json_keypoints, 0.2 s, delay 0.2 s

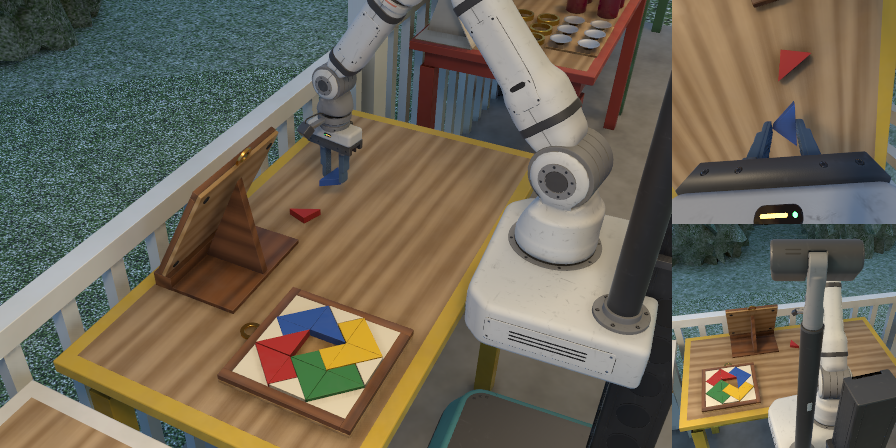R 546 -99 76, 0 0 -100, 98 -21 1, 33. Base. Camera -35 1140 960, 34 -73 -60, -91 -42 -1
{"arm": {"points": [545.0, -98.8, 195.5, 519.7, -93.7, 75.4, 571.5, -105.0, 75.7]}, "base": [0.0, 0.0, 0.000]}

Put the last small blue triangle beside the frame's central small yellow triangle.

{"arm": {"points": [515.1, -19.0, 196.9, 493.5, -7.7, 76.9, 537.3, -30.7, 77.0]}}
